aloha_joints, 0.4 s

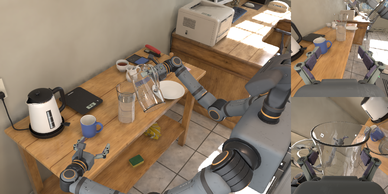R joints 41 10 79 89 -80 1, 642 -64 315, 26 96 -6, 48 -18 -86, 99. L joints 33 29 58 107 -86 -86, 626 247 162, 33 -94 -12, -94 -34 1, 106. Torso joints 656. Camera 10 796 1066, 44 -65 -62, -80 -60 6
[0.578, 0.513, 1.004, 1.871, -1.505, -1.493, 1.00, 0.710, 0.175, 1.385, 1.556, -1.402, 0.010, 0.94, 0.656]

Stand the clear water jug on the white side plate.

[0.575, 0.515, 1.008, 1.873, -1.504, -1.492, 1.00, 0.706, 0.328, 1.410, 1.628, -1.367, -0.260, 0.85, 0.656]
